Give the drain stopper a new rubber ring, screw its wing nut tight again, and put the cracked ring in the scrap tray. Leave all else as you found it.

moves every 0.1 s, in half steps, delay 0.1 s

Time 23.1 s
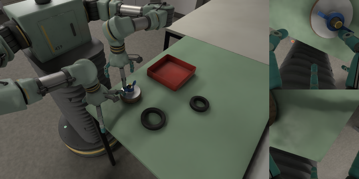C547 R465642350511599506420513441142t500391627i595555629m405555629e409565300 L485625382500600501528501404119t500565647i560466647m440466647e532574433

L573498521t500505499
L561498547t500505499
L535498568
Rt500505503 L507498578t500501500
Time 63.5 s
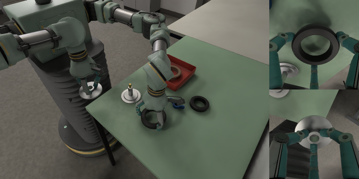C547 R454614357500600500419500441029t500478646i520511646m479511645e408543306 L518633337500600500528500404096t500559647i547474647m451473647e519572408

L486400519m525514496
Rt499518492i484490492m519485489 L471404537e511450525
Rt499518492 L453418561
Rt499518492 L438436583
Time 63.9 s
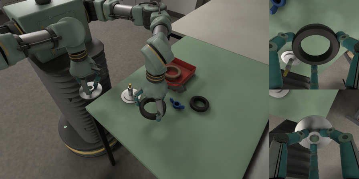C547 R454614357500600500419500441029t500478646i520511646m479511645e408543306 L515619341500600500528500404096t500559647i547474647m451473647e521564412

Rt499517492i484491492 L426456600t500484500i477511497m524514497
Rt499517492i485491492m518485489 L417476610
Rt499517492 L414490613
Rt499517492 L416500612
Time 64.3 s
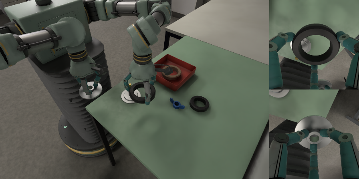C547 R454614357500600500419500441029t500478646i520511646m479510645e407543306 L502614359501600500528499404096t500559647i547474647m451473647e527562423

Rt499517492 L427504598
L442506578
L458506552
Rt499517492 L476504530
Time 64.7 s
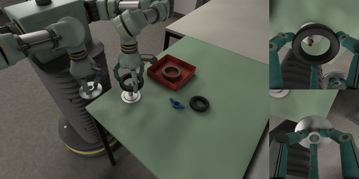C547 R454614357500600500419500441029t500478646i520511646m479510645e407543306 L494615370501600500528500404096t500559647i547474647m451473647e530564429

Rt499517492
Rt499517492
Rt499517492m518486490
R497496501t499517492
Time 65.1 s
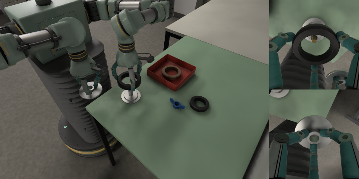C547 R454614357500600500419500441029t500478646i520511646m479510645e408543306 L493615371500600500528500404096t500559647i547474647m451473647e530564430

Rt499517492
Rt499517491 L499502502
Rt499517492 L501510503e503520499
Rt499517492 L503526505e504530501
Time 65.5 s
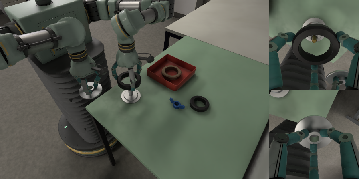C547 R454614357500600500419500441029t500479646i520511646m479510646e407543306 L493616371500600500528500404096t500559647i547474647m451473647e530565430

Rt499518491i485490492m519486489 L505546506
Rt499517492 L504566508
Rt499517492 L503580505
Rt499517492 L501580504
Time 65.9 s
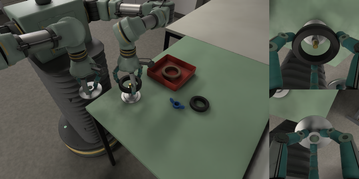C547 R454614357500600500419500441029t500479646i520511646m479510646e408543306 L494624372500600500528500404096t500559647i547474647m451473647e531572431

Rt499517492 L499574504
Rt499517492i486490492 L499562502
Rt499517492 L497548501
Rt499517492 L497536501
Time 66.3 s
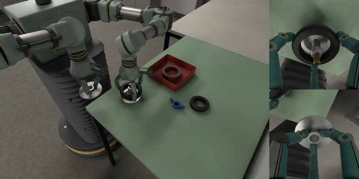C547 R454614357500600500419500441029t500479646i520511646m479511646e408543306 L494635372500600500528500404096t500559647i547474647m451473647e531579431

Rt499517492 L497524501
Rt499517492i485490492m520486489 L497514501
Rt499518492
Rt499518492 L499504502
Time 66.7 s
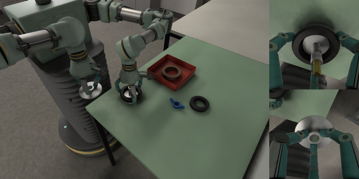C547 R454614357500600500419500441029t500479646i520511646m479511646e408543306 L494639372500600500528500404096t500560647i546474647m451473647e531581431

Rt499517492
Rt499517492m519486489
Rt499516492i486490492
Rt499516492
Rt499516493i486491493m518487490 Lt500491500i489506499m512507499
Rt499517492 Lt500501500i500500501m500500501
Rt499518491m519486489 L499498502t500502500i501499500m499499500
Rt499518491 Lt500503500i502499500m498499500
Rt499517492 Lt500503500i503498500m498499500
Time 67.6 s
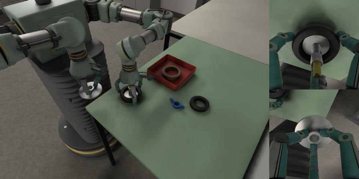C547 R454614357500600500419500441029t500479646i520511646m479511646e408543306 L494639372500600500528500404102t500562647i548473647m449471647e531581431

Rt499517492 Lt500506500i509495500m494496500
Rt499517492i485490492 L497490501t500507500i511493500m491494500
Rt499517492 L497478501m493495500
Rt499517492 L497454501t500502500
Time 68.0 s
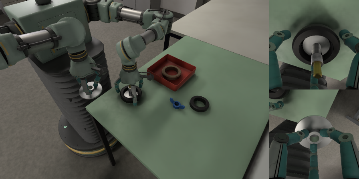C547 R454614357500600500419500441029t500478646i520511646m479511646e408543306 L494637372500600500528500404121t500569647i559467647m441466647e531580431

Rt499517492 L498424499
Rt499517492 L500400500
Rt499517492 L505384497
R503496503t499517492 L521390494
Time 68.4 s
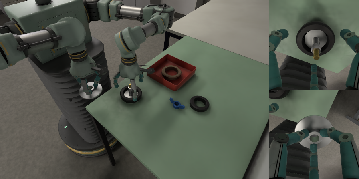C547 R454614357500600500419500441029t500478646i520511646m479511646e408543306 L494623372500600500528500404121t500569647i559466647m440466647e531572431

R515496507t499517492 L546408487
R535496515t499517492 L581436477
R562496524t499517492 L613464469
R588496534t499517492 L634482461
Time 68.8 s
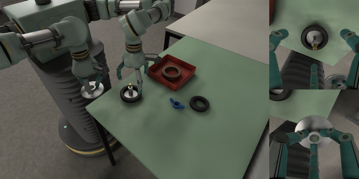C547 R458614358500600500419500441029t500478646i520511646m479511646e411543308 L504614369500600500528500404121t500569647i559466647m440466647e531563433

R607496538t499517492 L646494458
R619496542t499517492i485491492 L646502456
R625496544t499517492 L644510457499498497500
R620496544t499517492 L632528460
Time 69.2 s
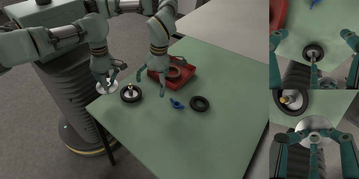C547 R478614365499600500419500441029t500479646i520511646m479511646e425543316 L528614361499600500528501404121t500569647i559466647m440466647e530561432

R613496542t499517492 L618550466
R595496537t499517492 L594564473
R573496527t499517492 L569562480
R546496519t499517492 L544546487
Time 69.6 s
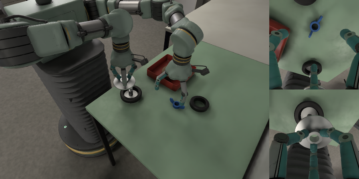C547 R492614370499600500419500441029t500479646i520511646m479511646e436544327 L542622357500600500529500404121t500569647i559466647m440466647e529565426

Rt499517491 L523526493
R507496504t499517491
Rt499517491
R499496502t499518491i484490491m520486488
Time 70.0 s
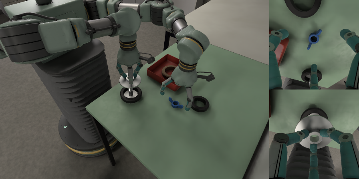C547 R495614371500600500419500441029t500479645i520511646m479511646e438545329 L546626356500600500529500404121t500569647i559466647m440466647e528567424

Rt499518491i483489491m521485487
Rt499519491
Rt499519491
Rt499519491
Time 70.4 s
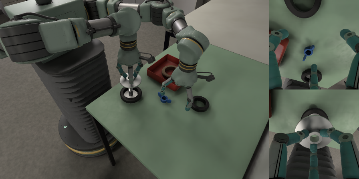C547 R495614371500600500419500441029t500479645i520511646m479511646e439545330 L546626356500600500529500404121t500569647i559466647m440466647e528567424

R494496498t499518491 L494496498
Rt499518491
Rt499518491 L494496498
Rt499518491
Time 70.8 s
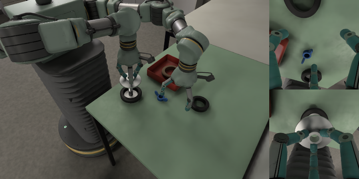C547 R495614371500600500419500441029t500479645i520511646m479511646e438545329 L546626355500600500529500404121t500569647i559466647m440466647e528567424

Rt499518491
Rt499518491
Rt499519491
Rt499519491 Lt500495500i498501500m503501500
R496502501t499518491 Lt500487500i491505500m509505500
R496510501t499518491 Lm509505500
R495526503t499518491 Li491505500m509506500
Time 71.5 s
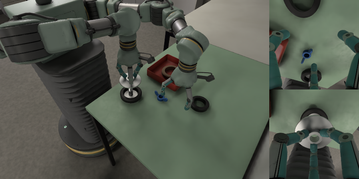C547 R495615371500600500419500441029t500479645i520511646m479511646e438545329 L546626355500600500529500404102t500557647i552470647m448470647e528567424

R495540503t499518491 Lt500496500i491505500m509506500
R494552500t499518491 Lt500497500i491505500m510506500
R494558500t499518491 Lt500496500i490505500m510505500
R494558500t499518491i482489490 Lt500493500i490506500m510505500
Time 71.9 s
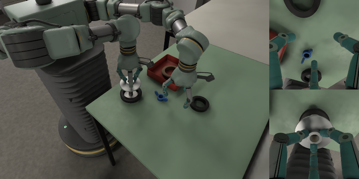C547 R494621371500600500419500441029t500479645i520511646m479511646e440549328 L546626355500600500529500404086t500554647i543475647m458476647e528567424

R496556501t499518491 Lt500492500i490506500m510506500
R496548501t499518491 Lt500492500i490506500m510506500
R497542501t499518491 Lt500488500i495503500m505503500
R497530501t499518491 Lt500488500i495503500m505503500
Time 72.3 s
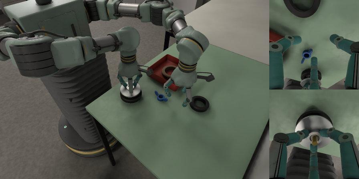C547 R494631371500600500419500441029t500479645i520511646m479511646e441555328 L546626355500600500529500404061t500541647i532481647m468482647e528567424

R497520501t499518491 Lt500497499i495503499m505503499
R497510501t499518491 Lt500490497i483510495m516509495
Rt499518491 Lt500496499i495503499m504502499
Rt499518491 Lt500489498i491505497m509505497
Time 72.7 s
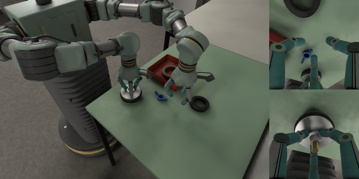C547 R494633371500600500419500441029t500479645i520511645m480511645e441557328 L545626355500600500529500404039t500533645i521488645m478487644e528567424

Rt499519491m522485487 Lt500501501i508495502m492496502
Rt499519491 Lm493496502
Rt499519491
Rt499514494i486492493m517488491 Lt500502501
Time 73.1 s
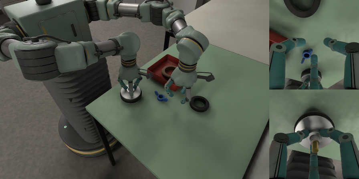C547 R494633371500600500419500441029t500479645i520511645m480511645e441557328 L546626355500600500529500404049t500533646i528484646m472484646e528567424

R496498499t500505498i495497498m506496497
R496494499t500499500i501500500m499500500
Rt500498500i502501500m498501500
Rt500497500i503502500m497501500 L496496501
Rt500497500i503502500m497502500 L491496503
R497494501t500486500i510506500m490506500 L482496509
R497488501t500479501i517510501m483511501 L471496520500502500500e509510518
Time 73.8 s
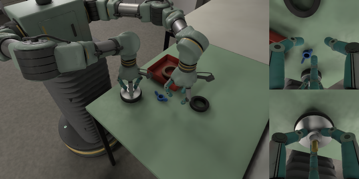C547 R494632371500600500419500441038t500474646i524513646m476513646e441556327 L545626355500600500529500404052t500534647i529483646m471483647e528567425

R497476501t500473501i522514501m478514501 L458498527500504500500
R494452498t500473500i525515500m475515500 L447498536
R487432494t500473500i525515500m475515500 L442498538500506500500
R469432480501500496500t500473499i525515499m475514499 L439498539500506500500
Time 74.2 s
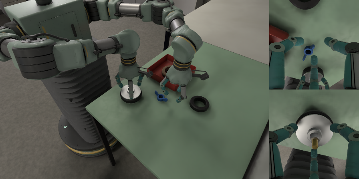C547 R494628371500600500419500441097t500443647i549528647m451528647e440553327 L540626359501600500527500404052t500534647i529483646m471483647e531568431

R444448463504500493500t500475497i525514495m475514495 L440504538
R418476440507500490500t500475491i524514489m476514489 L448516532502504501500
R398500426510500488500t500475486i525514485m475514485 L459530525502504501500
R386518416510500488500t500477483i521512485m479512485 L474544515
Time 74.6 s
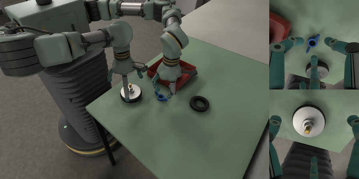C547 R486621365504600502419504441142t500411642i578545641m422545641e429550317 L531627365501600500525500403052t500534647i529483646m471483647e533569436

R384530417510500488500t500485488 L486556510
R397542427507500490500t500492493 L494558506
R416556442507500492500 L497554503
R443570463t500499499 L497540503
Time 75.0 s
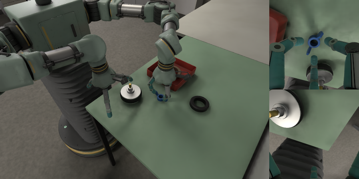C547 R469627352511599507420513442142t500391627i595555629m405555629e410555303 L529636366501600501524500403052t500534647i529483646m471483647e533575437

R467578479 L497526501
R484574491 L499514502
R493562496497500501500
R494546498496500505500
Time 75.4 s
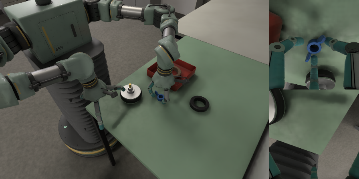C547 R465637350512599509420515442142t500391627i595555629m404555629e406563300 L529640367500600501524500403052t500534647i529483646m471483647e533577437

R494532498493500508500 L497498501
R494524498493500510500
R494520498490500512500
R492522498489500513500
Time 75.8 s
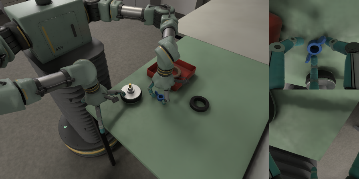C547 R465642349510599507420512441142t500390627i595555629m404555629e408564300 L529640367501600500524500403052t500534647i529483646m471483647e533577437

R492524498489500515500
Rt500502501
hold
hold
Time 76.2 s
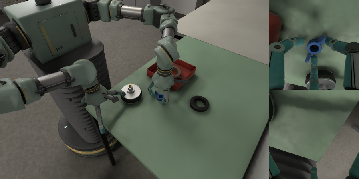C547 R465642349511599506420512441142t500389626i595555629m404555629e408564300 L529640367501600500524500403052t500534647i529483646m471483647e533577436

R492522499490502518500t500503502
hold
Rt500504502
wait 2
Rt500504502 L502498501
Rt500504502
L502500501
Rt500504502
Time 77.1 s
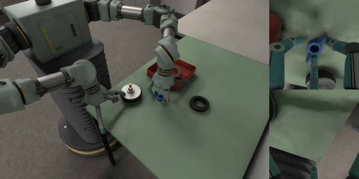C547 R465642349511599506420513441142t500390626i595555629m404555629e408565300 L529640367501600500524500403052t500534647i529483646m471483647e533577437

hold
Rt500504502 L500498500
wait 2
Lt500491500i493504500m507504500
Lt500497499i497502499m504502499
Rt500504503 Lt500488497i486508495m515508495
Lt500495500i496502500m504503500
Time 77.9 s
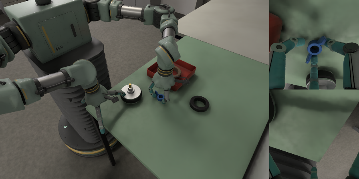C547 R465642349511599506420513441142t500391627i595555629m404555629e408565300 L529640367501600500524500403042t500529646i525485646m475486646e533577436

Lt500497501
Rt500505503 L500500500t500499500i500501501m501501500
Lt500489495i486509493m515508493
Lt500477489i473516484m528516483
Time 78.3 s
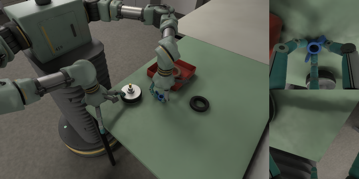C547 R465642349511599506420513441142t500390626i595555629m404555629e408565300 L529640367501600500524500403032t500524646i521488646m480489646e533577436

Li473515484
Rt500506503 Lm524514485
Lt500481491i476513486m522514487
Lt500482492i477512488m521513488
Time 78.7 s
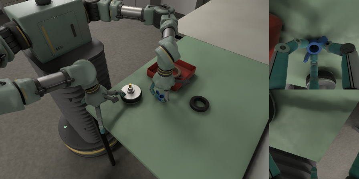C547 R465642349511599506420513441142t500391627i595555629m404555629e408565300 L529640367501600500524500403027t500522645i519490645m483490645e533577436

Lt500483492i478511488m520513488
Rt500505503 Lt500484493i479511489m519512489
hold
Lt500485494i480511490m518512490
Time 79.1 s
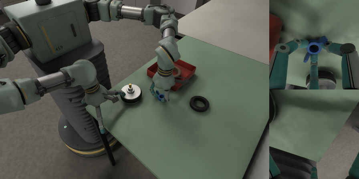C547 R465642349511599506420513441142t500391627i595555629m404555629e408565300 L529640367501600500524500403027t500522645i519489645m482490645e533577436

L497492501i480510490
L497484501i481510490m517511490
L499466502t500486494i482509491m517511491
Rt500505504 L500446500i483509492m516510492
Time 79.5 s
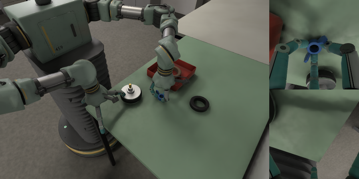C547 R465642349511599506420513441142t500391627i595555629m404555629e408565300 L529639367501600500524500403028t500522646i519489645m482490645e533576437

L496430501500494500500t500487494m515510492
L487424502500484500500i484508492m515509492
L473428504500470500500t500488495i485508493m514509493
L461438504500454500500
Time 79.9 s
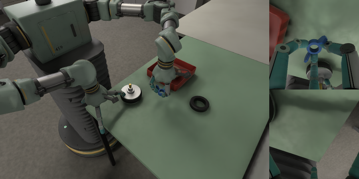C547 R465642349511599506420513441142t500390626i595555629m404555629e408565300 L528629367501600500530500405028t500522646i519489645m482490645e533570437

L450446505500440500500t500489495
L442454505500430500500e498498493
L439458506500426500500i486508493
Rt500507505 L437460507499424502500
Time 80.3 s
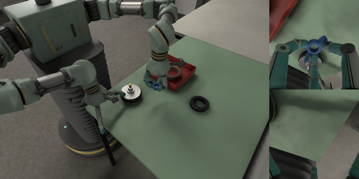C547 R465642349511599506420513441142t500390626i595555629m404555629e408565300 L520621368501600500559500419028t500523646i519489645m482490645e533568436

L430464509500424500500
L417470509500426500500
L404480512502430501500
L391490512501436503500
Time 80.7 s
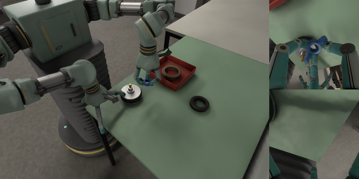C547 R465642349511599506420513441142t500390626i595555629m404555629e408564300 L509616369501600500585500448028t500523646i519489645m482490645e532569434

L398502512499446502500
Rt500508505 L419514510500460500500
L447524508500474500500
L472528504
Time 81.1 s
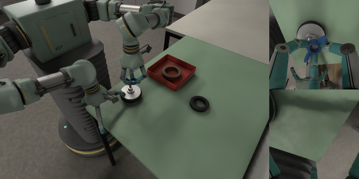C547 R465642349511599506420513441142t500390627i595555629m404555629e408564300 L495618370501600500595499470028t500523646i519489645m482490645e531573429

L487528502
L496522501
L498516499
Rt500508505 L500508500
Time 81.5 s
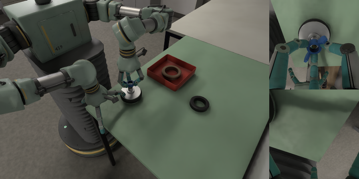C547 R465642349511599506420513441142t500391627i595555629m404555629e408564300 L494622371500600500596500473028t500523646i519489645m482490645e530576429

hold
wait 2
L498500499
L498504499
L497510497
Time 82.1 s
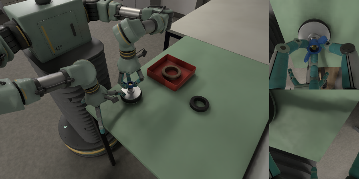C547 R465642349511599506420513441142t500391627i595555629m404555629e408564300 L494622370500600500596500473028t500523646i519489645m482490645e530577429

L496516499
L496520499
L498522499
Rt500508506 L500520500
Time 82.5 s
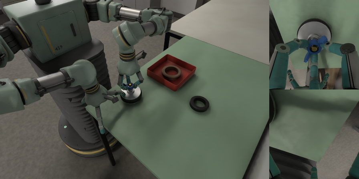C547 R465642349511599506420513441142t500391627i595555629m404555629e408564300 L493625370500600500596500473028t500523646i519489645m482490645e530579428

L500516500500502500500
L500510500500512500500
L497504501500526500500t500488495i484507493
L499504502500550500500
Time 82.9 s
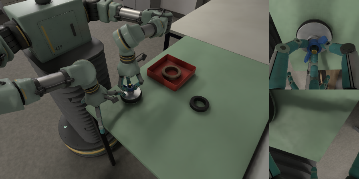C547 R465642349511599506420513441142t500390627i595555629m404555629e408565300 L493627370500600500595500468028t500523646i519489645m482490645e530579429

L499504502500570500500t500487494i484508492m515509492
L499504502500586500500
Rt500509506 L499504502500592500500e501484503
L499504502502594501500t500486494i484510492m517509491
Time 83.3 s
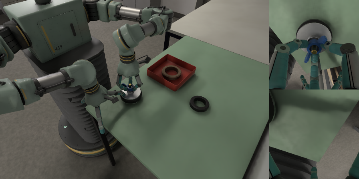C547 R465642349511599506420513441142t500390627i595555629m404555629e408565300 L493627370501600500576500435028t500523645i519489645m481491645e531576429

L499504502502596501500i483510492m518510491
L499504502502596501500i483510491
L499504502500598500500
L499504504500596500500
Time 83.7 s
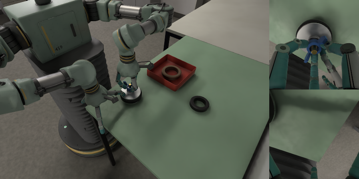C547 R465642349511599506420513441142t500391627i595555629m404555629e408565300 L493627371501600500536500407028t500523645i519489645m481490645e531573429

L499504504500596500500
L499504504500596500500
L499504504502594501500
L499504504502582501500
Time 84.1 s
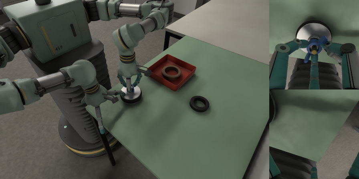C547 R465642349511599506420513441142t500391627i595555629m404555629e408565300 L493627371501600500488500401028t500523645i519489645m482490645e531569430

L499504504502564501500
L499504504500542500500
Rt500509507
hold
